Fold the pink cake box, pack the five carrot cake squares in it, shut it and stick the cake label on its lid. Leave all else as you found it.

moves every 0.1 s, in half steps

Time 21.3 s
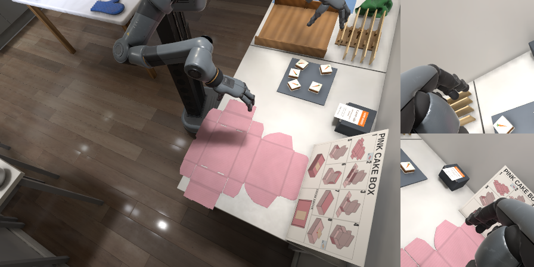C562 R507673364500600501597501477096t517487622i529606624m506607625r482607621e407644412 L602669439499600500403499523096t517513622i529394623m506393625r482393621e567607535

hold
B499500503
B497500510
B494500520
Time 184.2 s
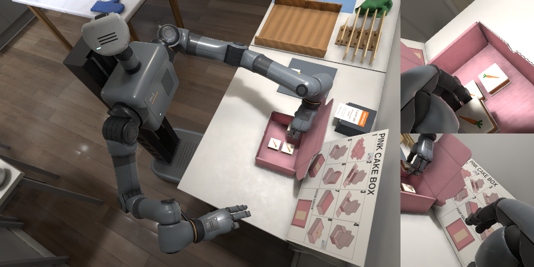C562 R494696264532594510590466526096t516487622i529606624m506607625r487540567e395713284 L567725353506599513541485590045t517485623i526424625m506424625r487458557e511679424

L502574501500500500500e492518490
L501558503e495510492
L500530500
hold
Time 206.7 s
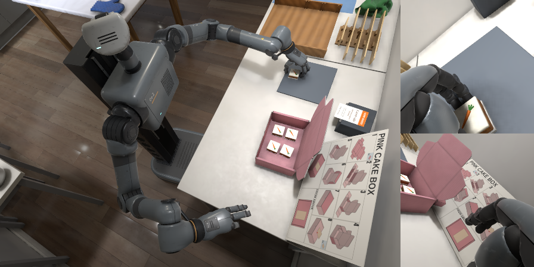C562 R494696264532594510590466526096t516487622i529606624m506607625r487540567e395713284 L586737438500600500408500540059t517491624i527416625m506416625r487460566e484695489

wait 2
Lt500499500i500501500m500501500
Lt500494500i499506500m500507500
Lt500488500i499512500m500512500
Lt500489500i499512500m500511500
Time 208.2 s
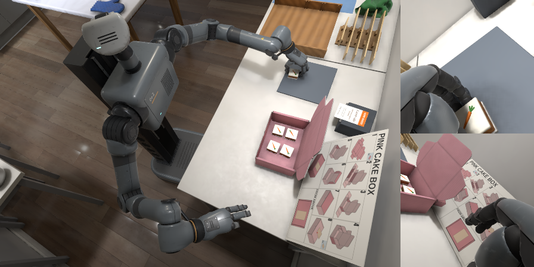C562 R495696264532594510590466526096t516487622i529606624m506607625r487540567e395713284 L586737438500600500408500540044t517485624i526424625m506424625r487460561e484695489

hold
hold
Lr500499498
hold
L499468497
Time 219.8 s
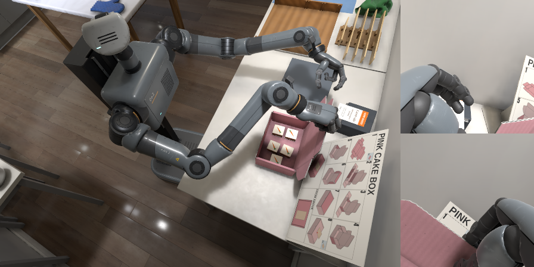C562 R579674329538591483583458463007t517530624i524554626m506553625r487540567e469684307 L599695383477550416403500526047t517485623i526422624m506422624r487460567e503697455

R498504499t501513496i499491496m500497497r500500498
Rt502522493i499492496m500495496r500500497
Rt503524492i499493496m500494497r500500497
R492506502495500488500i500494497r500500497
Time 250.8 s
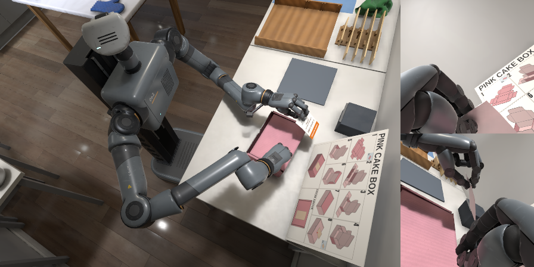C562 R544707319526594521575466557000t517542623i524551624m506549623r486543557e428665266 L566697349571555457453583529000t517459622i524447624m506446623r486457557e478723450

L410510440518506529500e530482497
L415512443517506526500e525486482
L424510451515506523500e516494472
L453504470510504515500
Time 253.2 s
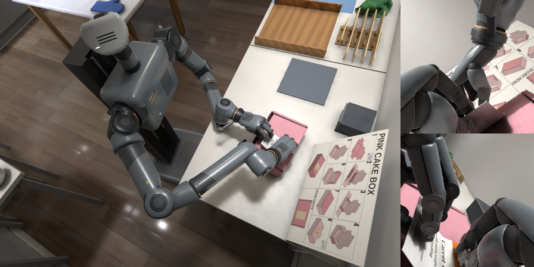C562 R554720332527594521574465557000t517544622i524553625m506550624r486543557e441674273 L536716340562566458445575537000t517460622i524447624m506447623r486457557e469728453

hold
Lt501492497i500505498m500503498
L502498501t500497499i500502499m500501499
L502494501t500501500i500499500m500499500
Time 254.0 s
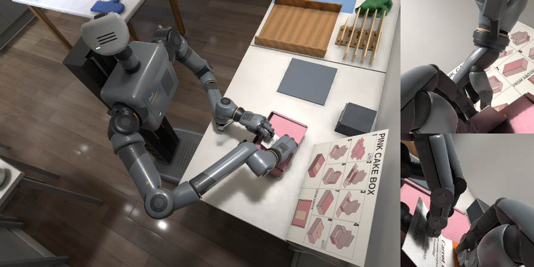C562 R554720332527594521574465557000t517544622i524553625m506550624r486543557e441674273 L537715340562566458445575537003t517464623i524445624m506445623r486457557e469727453

L483494513t500510500i501490501m500490501r500501505
L470498524t500510500i501491501r500501505
L461494530t501508499m500495501r500501506
L465492535m500497501r500501505
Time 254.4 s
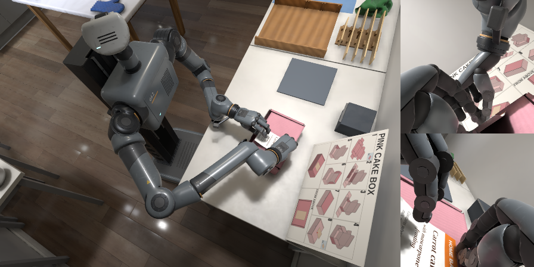C562 R554721333527594521574465557000t518546621i524555625m506549623r486543557e441675273 L531714345562566458445575537025t517476623i525434625m506435624r487459563e465728457

L496486546502496501500i500499500r500501504e493492540
L531480558502494504500
L551472567501492505500t500499500
L557470573502492504500
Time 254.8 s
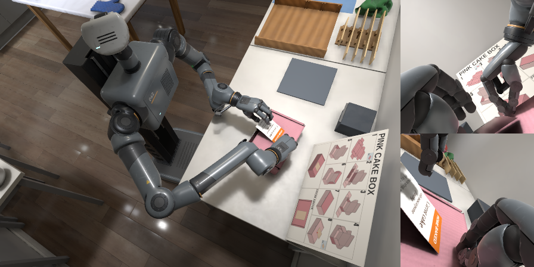C562 R554721333527594521574465557000t517546621i524555625m506549623r486543557e441675273 L537708359562568461442573535028t517477623i525434625m506434625r487460566e465725466

L558468576504490505500t500498501e521470547
L558468576504490505500t500498501e521466547
L552470570502492504500t500498501e515468541
L543476558502492504500t500498500e510474534
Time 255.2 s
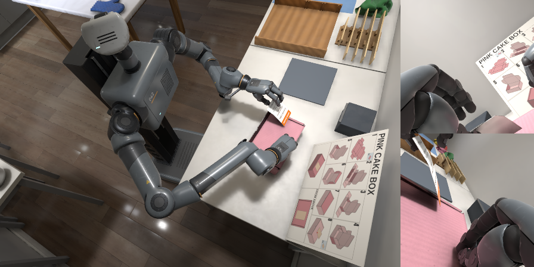C562 R554721333527594521574465557000t517546621i524555625m506549623r486543557e441675273 L548702375562571466438571533025t517475624i525434625m506433625r487460566e469719476

L525486533t500498500
L511496509
Lt499498500
hold
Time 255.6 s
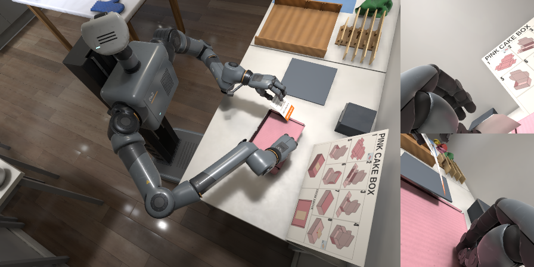C562 R554721333527594521574465557000t518546621i524555625m506549623r486543557e441675273 L550700378562571468437570533023t517473624i525434625m506433625r487460566e470717478

hold
hold
L504504498
L505506499t500501500
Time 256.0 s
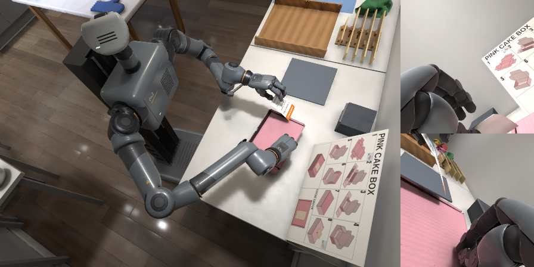C562 R554721333527594521574465557000t518546621i524555625m506549623r486543557e441675273 L550700378563571468437570532023t516473624i525434625m506433625r487460566e470717478

L505506499
hold
Lt501501500
hold
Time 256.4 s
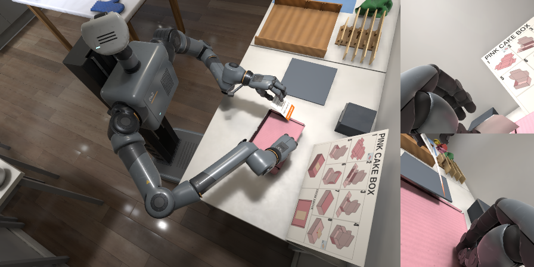C562 R554721333527594521574465557000t518546621i524555625m506549623r486543557e441675273 L551701378563571468437570532024t517474624i525434625m506433625r487460566e470717478

R499508495501502505500
R495472497507502516500e500474496
R484438491515504523500e501456491
R466432466516502521500e474464480
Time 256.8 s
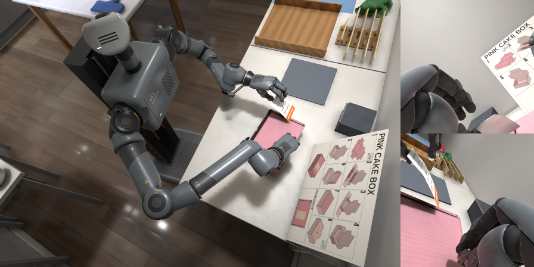C562 R553715332519595526578469554000t517544622i524554625m506548623r486543557e441670272 L551701377562571468437570533024t517474624i525434625m506433625r487460566e470717478

R449454444514500520500e459474476 L495498488500502500500t500500499
R446470438511500516500e451484476 L487498451500506500500
R456482449509500512500e462486482 L482502417500510500500
R477494472505498508500e477494491 L480502404500512500500
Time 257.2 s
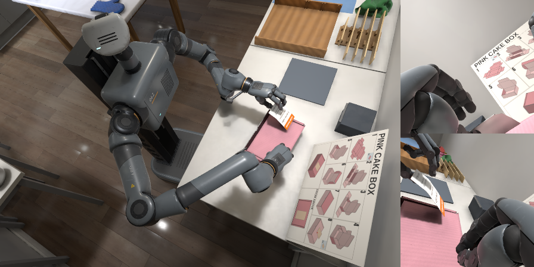C562 R541707320508593535582474551000t517544622i524554625m506548623r486543557e432666267 L548701365561571465438570536024t517474623i525434625m506433625r487460566e474719472

L480502404500512500500
R499500502 L477502412500510500500t499500501
L475508420500508500500e521512440
L473510435e512512452
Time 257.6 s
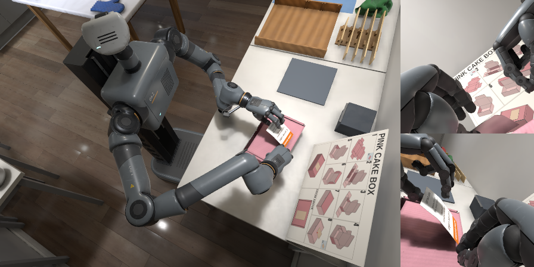C562 R541707320507593535582474551000t517544622i524554625m506548623r486543557e431666267 L543702346558571461441570540025t516474624i525434625m506433625r487460566e479721457

L475516453t500499500e501512463
L485522475
L492526493
L490532506
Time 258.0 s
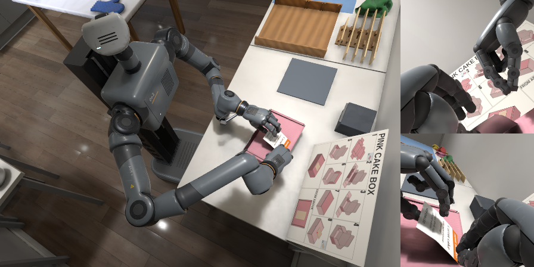C562 R541707320507593535582474551000t517544622i524554625m506548623r486543557e431666267 L540707341558571461441570540024t516474624i525434625m506433625r487460566e478723453

L488534509
R500500500 L486532508
R507504509 L488532509
R526516534 L491530507
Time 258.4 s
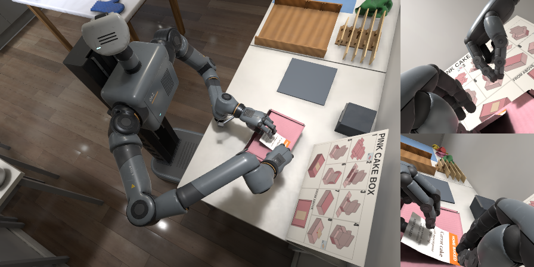C562 R542708322507593535582475551000t517544622i524554625m506548623r486543557e432666267 L537714343558571461441570540024t516474624i525434625m506433625r487460566e473725456

R541526557 L497524505
R549530563 L498514503t501500500
R542528555e547514527
R525528536e528508519
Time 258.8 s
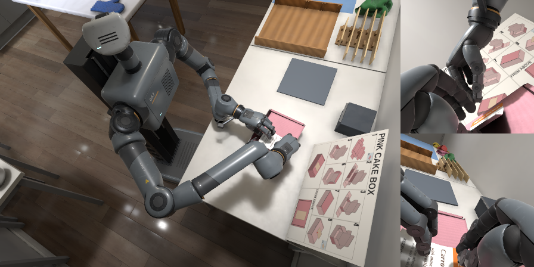C562 R551714334507593535582475552000t517544622i524554625m506548623r486543557e443670273 L536717344558571461441570540024t517474624i525434625m506433625r487460566e471726457

R510526518
R501530505500502500500 L500500500t499500500
R499530502
R500530500
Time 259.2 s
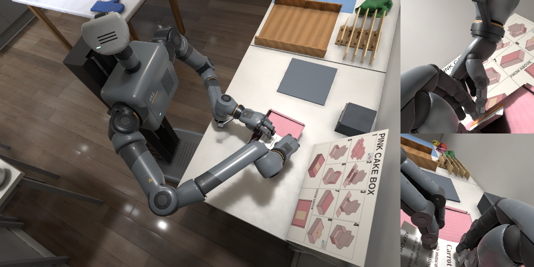C562 R552720335507593535582475551000t517544622i524553625m506548623r486543557e445673275 L536717344558571461441570540024t517474624i525434625m506433625r487460566e471726457

R502526501
R500522500
hold
hold
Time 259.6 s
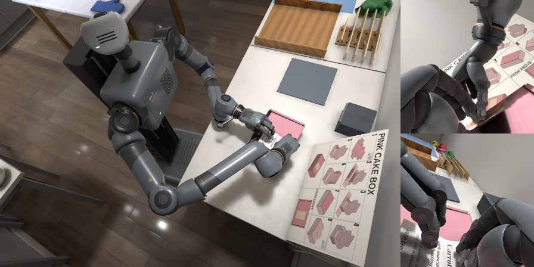C562 R552720336508593535582474551000t517544622i524553625m506547621r486543557e445674275 L536717344558571461441570540023t517473624i525434625m506433625r487460566e471725457

Lt500501500
L501502498503500506500
L499502497508500514500
L498502496510500518500t500499500
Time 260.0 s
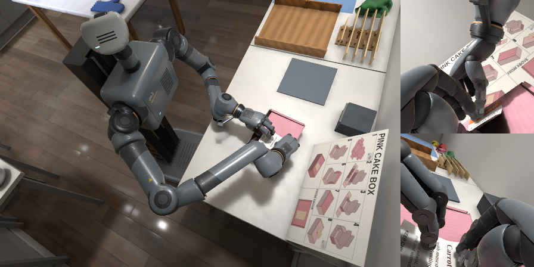C562 R552720336508593535582474551000t517544622i524553625m506547621r486543557e445674275 L535717344554576463437565542024t517474624i525434625m506433625r487460566e472725456

L496504500513500517500
L495502504511500516500
L494502506507500511500e514496499
L492502505503500506500e508498502
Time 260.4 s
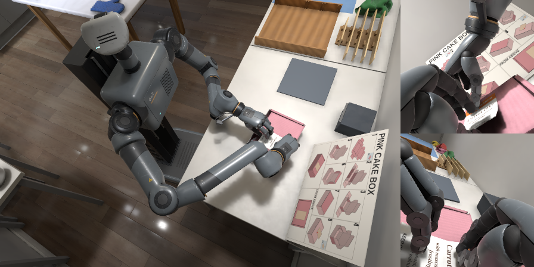C562 R552720336508593535582474551000t517544622i524553625m506547621r486543557e445674275 L534717345546583468431556546023t517473624i525434625m506433625r487460566e476724455

L492502505504500505500
L492500505
L495500504
L495502504
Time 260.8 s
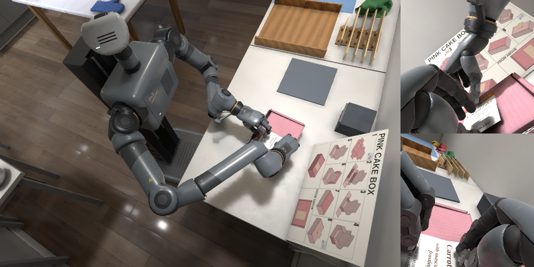C562 R552720336508593535582474551000t517544622i524553625m506547621r486543557e445674275 L531717347545584470430554547023t517473624i525434625m506433625r487460566e476724456

L495500504
hold
L500502500
hold
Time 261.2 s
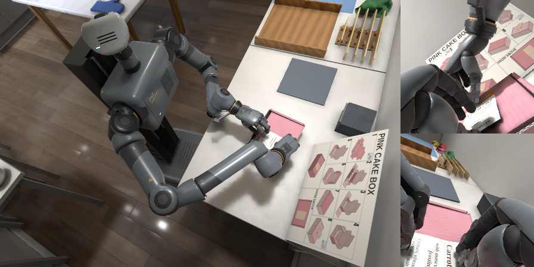C562 R552720336508593535582474551000t517544622i524553625m506547621r486543557e445674275 L530717347545584470430554547023t517473624i525434625m506433625r487460566e475724456

hold
R498492496493496500500t501508497 L514472527500498500500t500503500i500497500m500497500
R496466495485492498500t500502499i500496499m500503502r500499502 L527444557t500509500i501491500m500491500
R497464498475484504500t500493501i500505500m500510502r500497506e520458505 L533448578500498500500t500514500i501486500m500486500
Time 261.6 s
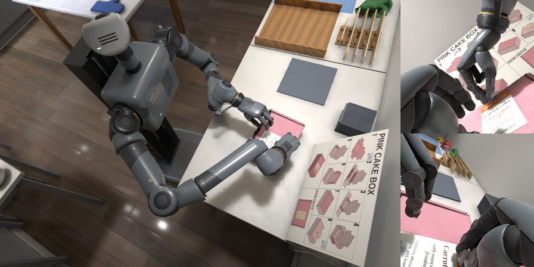C562 R552717335507596528579478556000t517544622i524554625m506549623r487542558e445672274 L534710355545584470430554546034t517478624i526428625m506428625r487460566e476723460

R496480500468476511500t499487502i501512501m500514502r500499506 L539466588498496499500t500517500i502484500m500484500e497474568
R496494500463472515500m500512501r500499506 L547474590498494499500e490470568
R497500498462474517500i500505499r500500505 L550476588498494499500m500494500e486470564
R496500495460474516500t500497500i500500499 L551478586499494497500e485470561
